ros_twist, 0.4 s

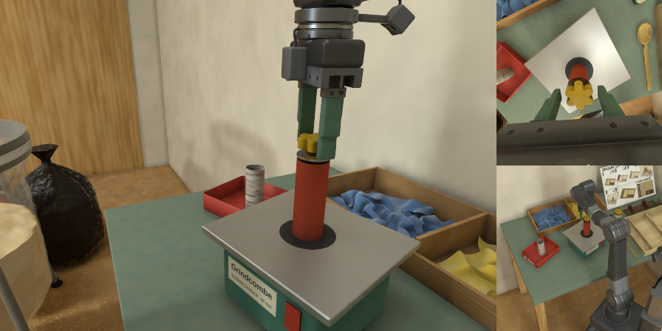R 459 -246 261, 0 0 -100, -69 -72 0, 60. Camera 84 -404 377, 77 54 -35, 58 -82 1

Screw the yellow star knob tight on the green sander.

twist: {linear: {x: 0.001, y: 0.000, z: 0.000}, angular: {x: 0.00, y: 0.00, z: -0.02}}
gripper: {position: 0.002}
